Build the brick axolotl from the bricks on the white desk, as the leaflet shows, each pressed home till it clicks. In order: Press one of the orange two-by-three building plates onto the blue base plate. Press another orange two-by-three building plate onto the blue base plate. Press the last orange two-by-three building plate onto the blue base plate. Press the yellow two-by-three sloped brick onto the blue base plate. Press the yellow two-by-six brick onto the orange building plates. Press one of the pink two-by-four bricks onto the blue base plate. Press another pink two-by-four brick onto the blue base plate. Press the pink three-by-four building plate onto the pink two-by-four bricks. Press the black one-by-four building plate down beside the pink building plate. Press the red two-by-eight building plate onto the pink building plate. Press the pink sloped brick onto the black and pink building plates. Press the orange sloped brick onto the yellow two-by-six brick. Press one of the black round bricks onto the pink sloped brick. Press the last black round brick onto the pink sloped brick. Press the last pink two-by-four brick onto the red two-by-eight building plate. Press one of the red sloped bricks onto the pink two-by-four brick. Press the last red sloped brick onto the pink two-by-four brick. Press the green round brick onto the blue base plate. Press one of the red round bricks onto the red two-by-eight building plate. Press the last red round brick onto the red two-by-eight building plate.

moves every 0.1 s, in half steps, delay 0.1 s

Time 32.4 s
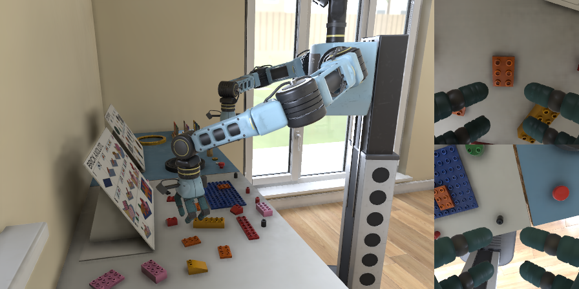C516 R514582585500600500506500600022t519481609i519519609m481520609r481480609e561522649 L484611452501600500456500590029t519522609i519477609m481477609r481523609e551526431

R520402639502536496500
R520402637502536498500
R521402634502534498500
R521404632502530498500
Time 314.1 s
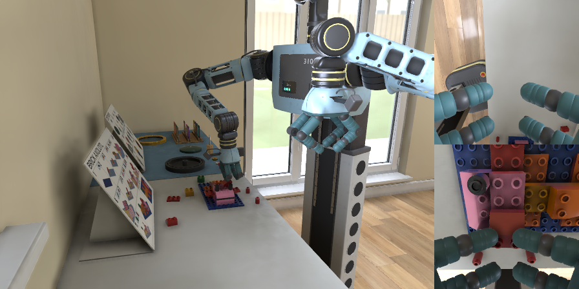C516 R514609521510600502477501597010t519486606i519512606m481513607r481487608e482526585 L557546404500600499403500474022t519519609i519481609m481481609r481519609e628516409

R502524504m500498499r500502499
Rt500499502i500501502m500501501r500499501
R503512508i500503503m500502502r500498502
R501494508t500497503m500503502r500497502
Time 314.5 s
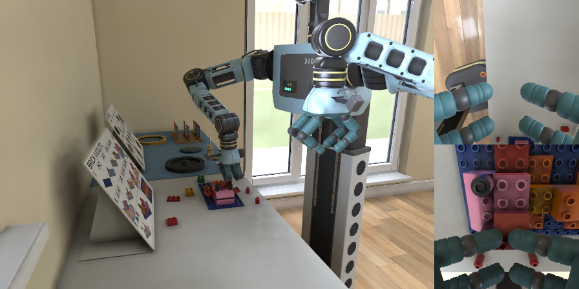C516 R514609520509600501476501597004t519489605i519509605m481510606r481490606e482526584 L557546404500600499403500474022t519519609i519481609m481481609r481519609e628517409

R501480508i500504503
R503474506t500497503i500504503m500502501r500498501
R502474504i500503502
R502478502t500498501i500503501m500502501r500498501
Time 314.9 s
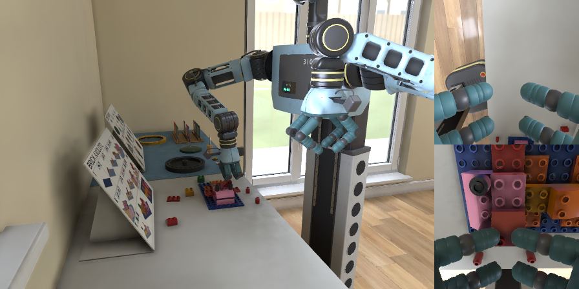C516 R514607521510600501477501597010t519486608i519513608m481513608r481487608e482525585 L556546404500600499403500474022t519519609i519481609m481481609r481519609e628517409

R500482502t500489501i500512501m500512501r500488501e496484500
R500480500i500511501
R500484502m500509501
R500488502
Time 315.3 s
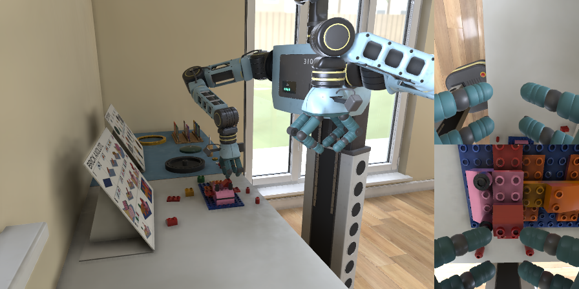C516 R514603521510599502477501597029t519477609i519522609m481522609r481478609e481522585 L557546404500600499403500474022t519519609i519481609m481481609r481519609e628517409

hold
hold
hold
hold
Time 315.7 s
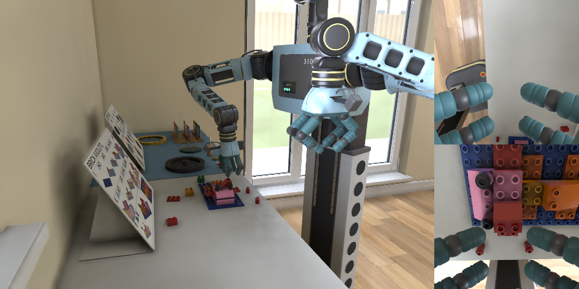C516 R514602521510599502477501597033t519475609i519524609m481524609r481475609e481522586 L557546404500600499403500474022t519519609i519481609m481481609r481519609e628517409

R495482494t500501499i500498499m500498499r500502499
R486466485500504500500t500504498i500494497m500494497r500506497
R466462466500518500500t500502499i500498499m500498499r500503499
R443474444500536500500t500504498i500494497m500494497r500507497
R425492422500556500500t500501500i500499500m500499500r500501500
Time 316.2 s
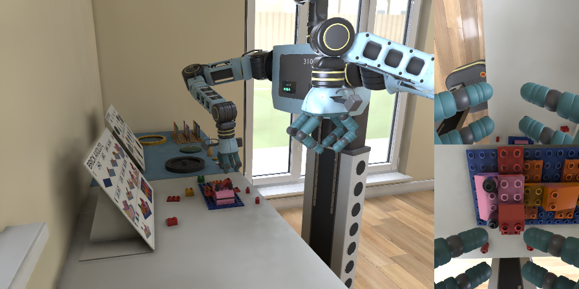C516 R511598517510599501482501598027t519478608i519521608m481521608r481479607e480520584 L557546404500600499403500474022t519519609i519481609m481481609r481519609e628517409

R413506411500572500500t500500502i500501502m500501502r500499502
R411514409498584500500m500503502
R411518411498588500500t500499501
R414518413498590502500
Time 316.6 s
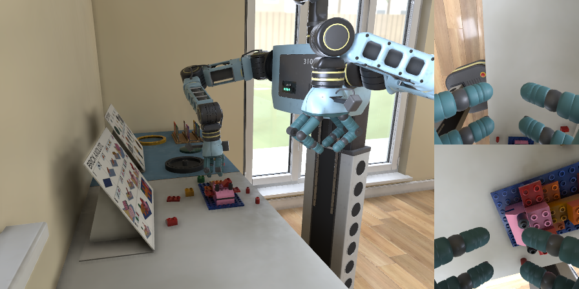C516 R497599503511599498522500598027t519478609i519521609m481521609r481479609e480523574 L556546404500600499403500474022t519519609i519481609m481481609r481519609e628517409

R416516413498590502500i500501500r500499500e506516425
R413514407498590502500e509512418
R411516403498588502500
R415520409498576502500
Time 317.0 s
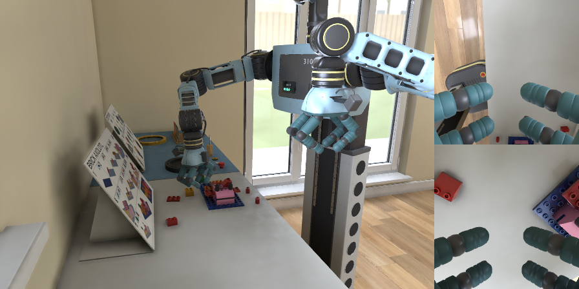C516 R483602488509599494567499574028t519478609i519522609m481522609r481478609e482525561 L557546404500600499403500474022t519519609i519481609m481481609r481519609e628517409

R425526420498560504500
R445534442498540504500
R464536464
R482528484498510502500
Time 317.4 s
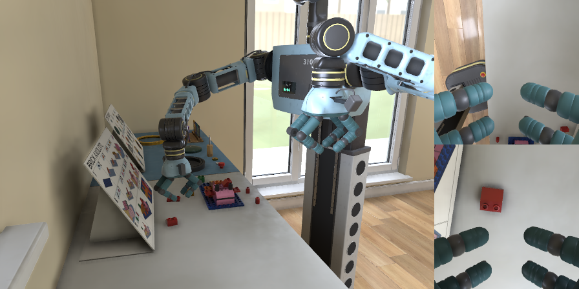C516 R472606474506599492587499548028t519478609i519522609m481522609r481478609e486529548 L557546404500600499403500474022t519519609i519481609m481481609r481519609e628517409

R491516495
R496506500498502502500
hold
hold
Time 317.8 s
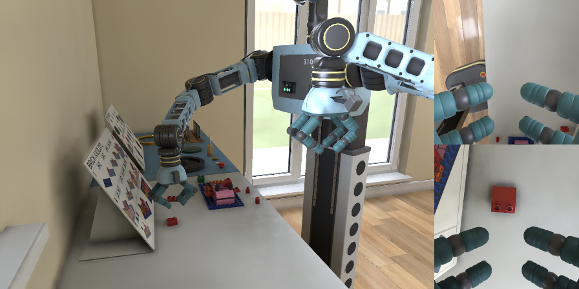C516 R470609473505599491589500546028t519478609i519522609m481522609r481478609e487530546 L557546404500600499403500474022t519519609i519481609m481481609r481519609e628517409

hold
R500514502500504502500
R498530500498508502500
R496546496498512500500
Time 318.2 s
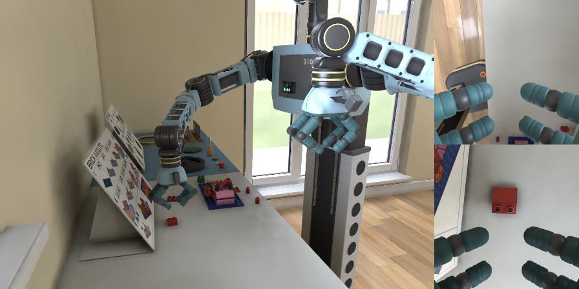C516 R470611473504599491590501544028t519478609i519522609m481522609r481478609e488531546 L557546404500600499403500474022t519519609i519481609m481481609r481519609e628517409

R494554497498512500500
R494550499
R498544500
R500530502500502502500
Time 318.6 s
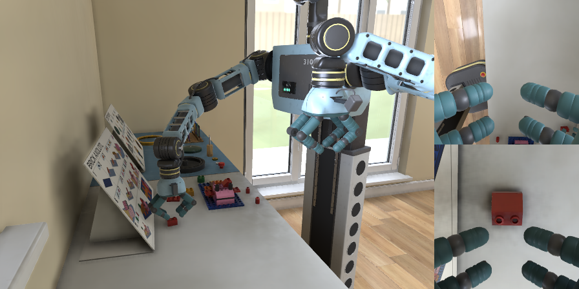C516 R469620472504599490592500540028t519478609i519522609m481522609r481478609e492535542 L557546404500600499403500474022t519519609i519481609m481481609r481519609e628517409

R500520502t500506500i500494500m500494500r500506500
R502512502t500504500i500497500m500497500r500503500
Rt500503498i500495497m500495497r500505497
R502504504t500505500i500495500m500495500r500505500
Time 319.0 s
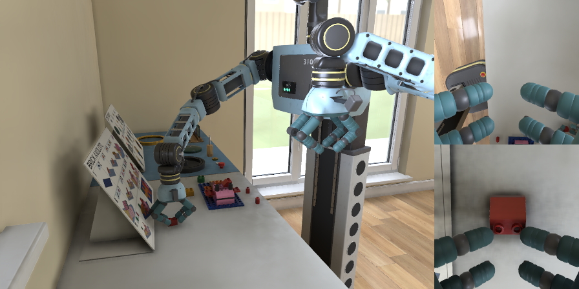C516 R469623472503599490592501539020t519482609i519519609m481518608r481482609e493537541 L557546404500600499403500474022t519519609i519481609m481481609r481519609e628517409

R502504504
Rt500499501i500501501
Rm500496501r500504501
R502502504t500504497i500495497m500497498r500503498
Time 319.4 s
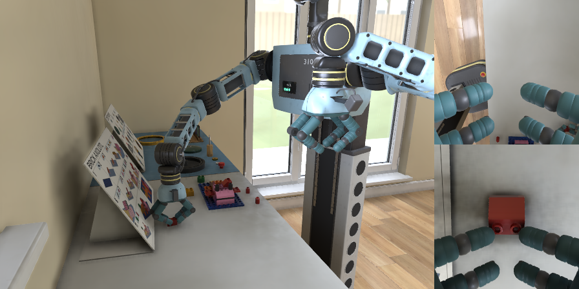C516 R469623472503600490592501539020t519482609i519518609m481514609r481486609e493537541 L557546404500600499403500474022t519519609i519481609m481481609r481519609e628517409

R502492502t500506497i500493496m500496496r500504496
R502484502t500505498i500494497m500498497r500502497
R500476504i500493497
R500470504t500505498i500492496m500499500r500501500
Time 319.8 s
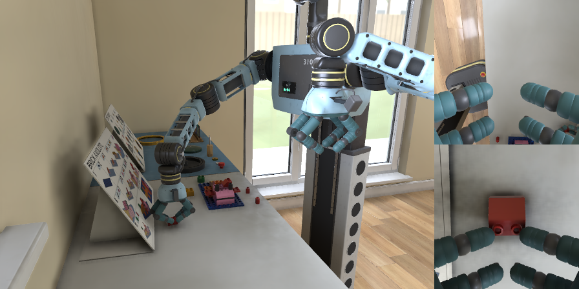C516 R469621472503599490592501539020t519483609i519519609m481511606r481489606e492536542 L557546404500600499403500474022t519519609i519481609m481481609r481519609e628517409

R498466504t500505497i500491495m500498499r500502499
R500466502t500506497
R500472504t500506496i500490494m500498499r500502499
R500480504t500507496m500498499r500502499
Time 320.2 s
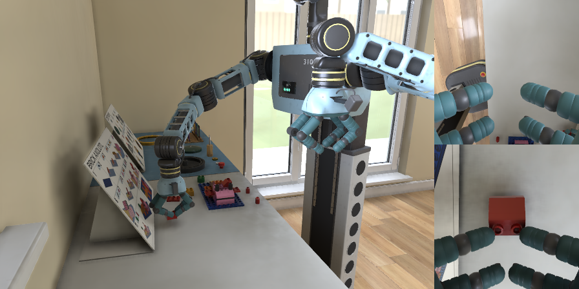C516 R469616472503599490592501539020t519483609i519519610m481509605r481491605e490533544 L557546404500600499403500474022t519519609i519481609m481481609r481519609e628517409

Ri500489493m500498499r500502499
Rt500508495i500488492r500502498
Ri500487492m500498499
Rr500502499
Ri500487491m500498499r500502499
R502494502
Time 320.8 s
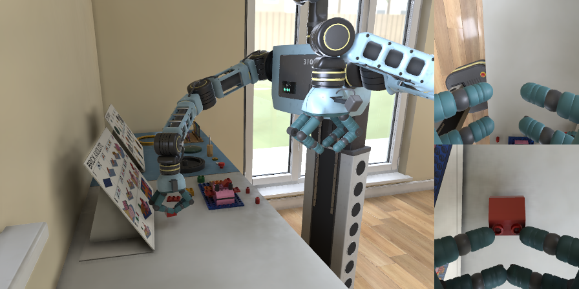C516 R469615472503599490592501539020t519483609i519519610m481507604r481493604e490533544 L557546404500600499403500474022t519519609i519481609m481481609r481519609e628517409

R502484504500502498500
R507472507500508498500
R513462511500518498500
R518456516500528498500
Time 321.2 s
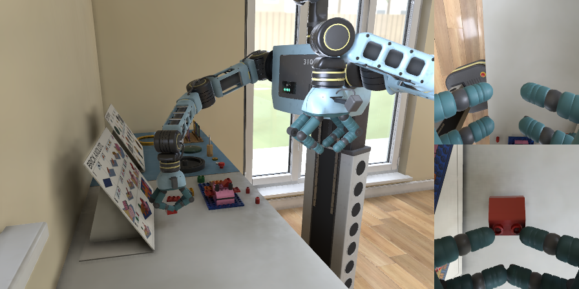C516 R470611472503599490593501536020t519483609i519519609m481507604r481493604e488531546 L557546404500600499403500474022t519519609i519481609m481481609r481519609e628517409

R523450522500538498500
R525448523500544498500
R525448523500548500500
R525450521500546500500
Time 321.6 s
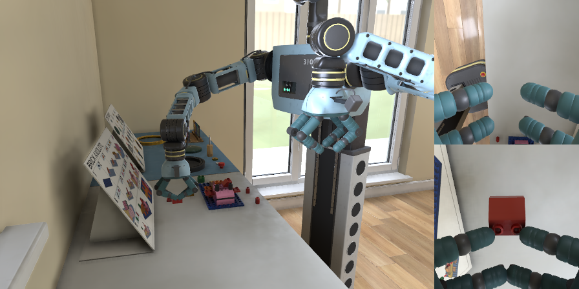C516 R474603475501599489599500513020t519483609i519519609m481507604r481493604e484527553 L557546404500600499403500474022t519519609i519481609m481481609r481519609e628517409

R524452519502542500500
R522458518502534498500
R518466516502526498500
R513476513500516498500
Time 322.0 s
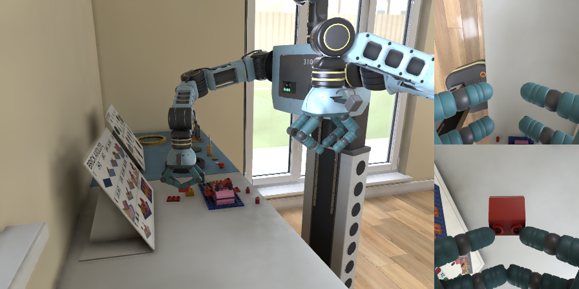C516 R477596478499599490600500492020t519483609i519519609m481507604r481493604e482524557 L557546404500600499403500474022t519519609i519481609m481481609r481519609e628517409

hold
hold
hold
hold
B500502497
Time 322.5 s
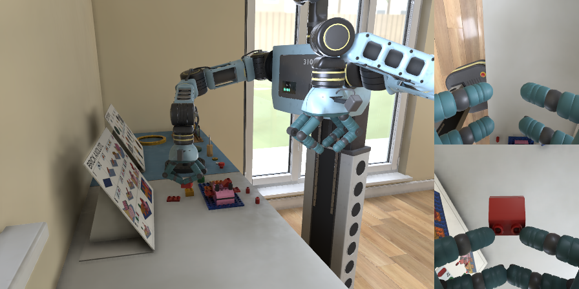C516 R478594479499599489599500488020t519483609i519519609m481507604r481493604e482523558 L557546404500600499403500474022t519519609i519481609m481481609r481519609e628517409

B500506489
B500512476
B501519463
B501526452
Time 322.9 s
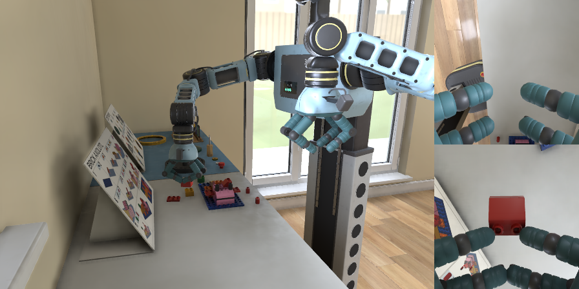C516 R477594483498599489598500482020t519483609i519519609m481507604r481493604e486523561 L551546403500600499402500481022t519519609i519481609m481481609r481519609e623517403

B502531443
B502535434
B503538428
B503540424
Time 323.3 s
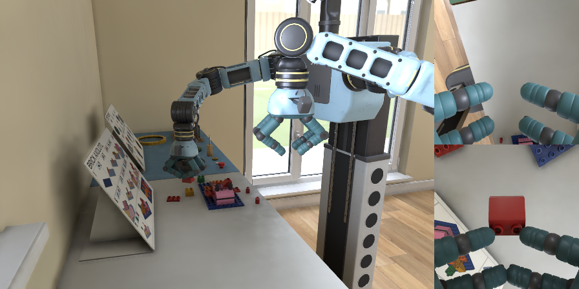C516 R477594493496599490593500464020t519483609i519519609m481507604r481493604e500523569 L534546401500600499400500499022t519519609i519481609m481481609r481519609e604517387

B503541422
B503541423
B503540426
B502537430
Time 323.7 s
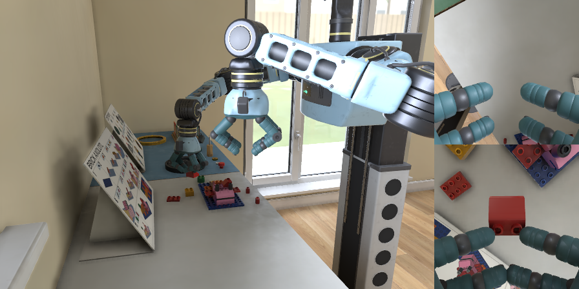C516 R479594505494599491582500443020t519483609i519519609m481507604r481493604e519523574 L513546403500600500402500522022t519519609i519481609m481481609r481519609e579517373

B502533437
B502528446
B501523457
B500517469
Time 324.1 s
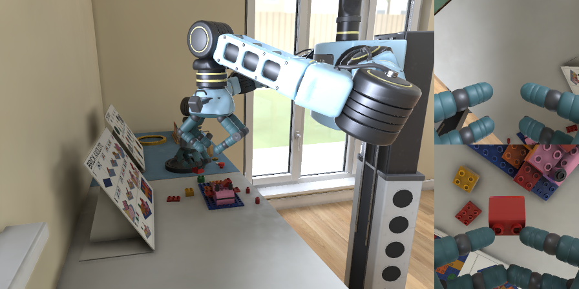C516 R482595514493599492572500431020t519483609i519519609m481507604r481493604e532523575 L499546407500600500407500538022t519519609i519481609m481481609r481519609e559517368

B500510481
hold
hold
hold
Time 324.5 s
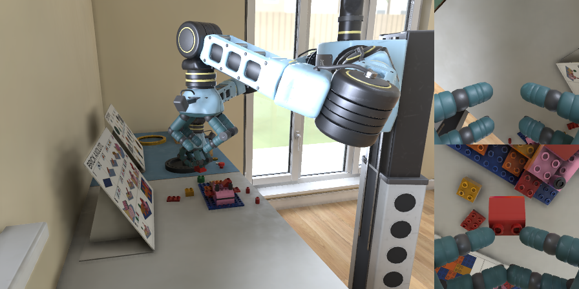C516 R483594516492599492570500428020t519483609i519519609m481507604r481493604e535523575 L496546408500600500409500541022t519519609i519481609m481481609r481519609e555517367

hold
R502498500
hold
hold
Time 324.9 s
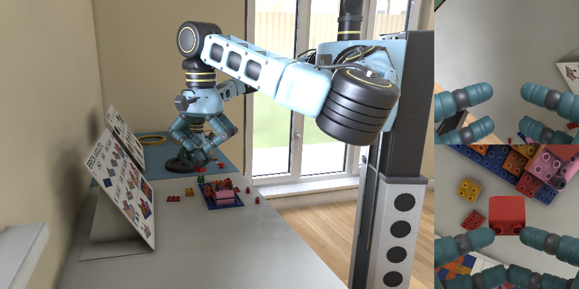C516 R482594516492599492570500428020t519483609i519519609m481507604r481493604e535523575 L496546408500600500409500541022t519519609i519481609m481481609r481519609e555517367

hold
R508498503500506500500
R517498504500512500500
R523498505500522500500i500486490
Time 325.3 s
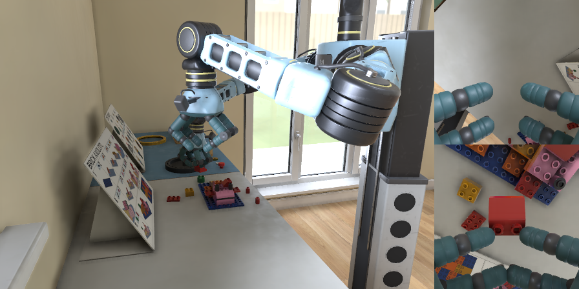C516 R483594516492599493568500426020t519483609i519519609m481507604r481493604e536523576 L496546408500600500409500541022t519519609i519481609m481481609r481519609e555517367

R527498507500530500500
R531498507500538500500
R533498508500544500500
R535498508500548500500
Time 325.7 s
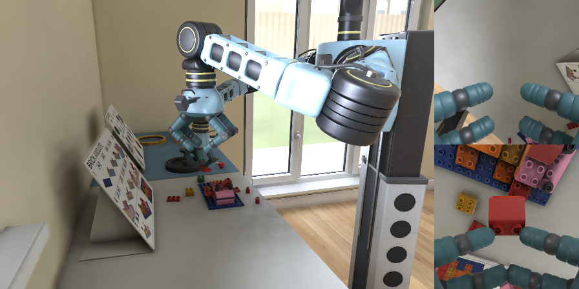C516 R488594517491599495552500414020t519483609i519518609m481507604r481493604e537523579 L496546408500600500409500541022t519519609i519481609m481481609r481519609e555517367

R535498506500548500500
R531506507500544500500
R527518505500538498500
R519536504500524498500
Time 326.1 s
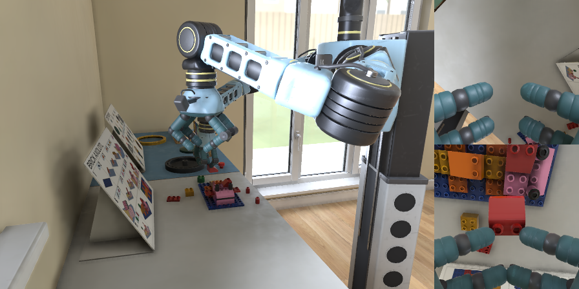C516 R493595517490599497528500404020t519483609i519518609m481507604r481493604e539524581 L496546408500600500409500541022t519519609i519481609m481481609r481519609e555517367

R510548503
R504548504500504500500
R502542504
R502532502
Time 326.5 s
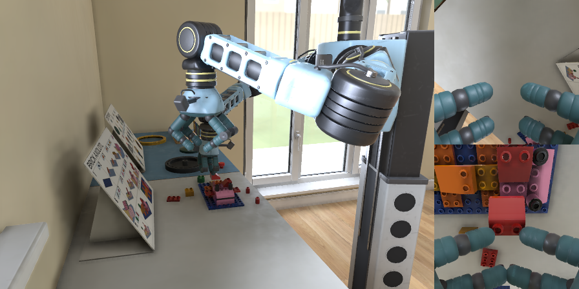C516 R494603518490599498523500403020t519483609i519518609m481507604r481493604e539528580 L496546408499600500409500541022t519519609i519481609m481481609r481519609e555517367

R502522502
hold
hold
hold
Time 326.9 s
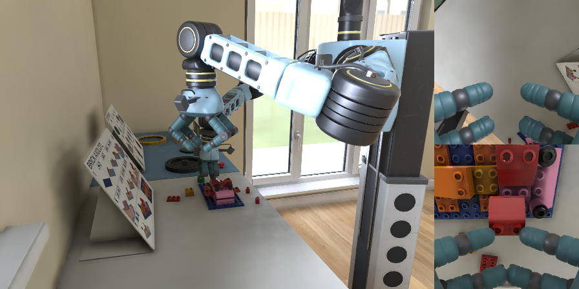C516 R494606518490599498523500403020t519483609i519518609m481507604r481493604e540529580 L496546408499600500409500541022t519519609i519481609m481481609r481519609e555517367

hold
R506500497
R509502495500500498500
R511502493
R511504493500500496500
R507506495
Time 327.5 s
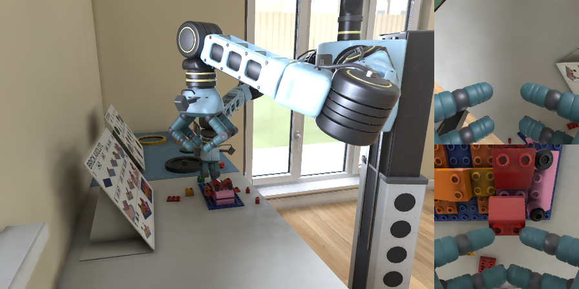C516 R495606517491600498523500403020t519483609i519518609m481507604r481493604e539529579 L496546408499600500409500541022t519519609i519481609m481481609r481519609e555517367

R506510497
R506508499
R508506499
R510502497
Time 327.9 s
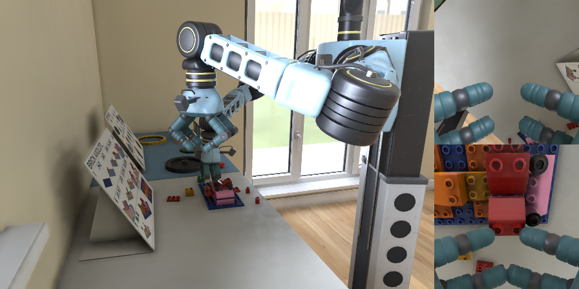C516 R496607516492600498523500403020t519483609i519518609m481507604r481493604e539530579 L496546408499600500409500541022t519519609i519481609m481481609r481519609e555517367

R510502497
R508502499
R508502503
R504506504
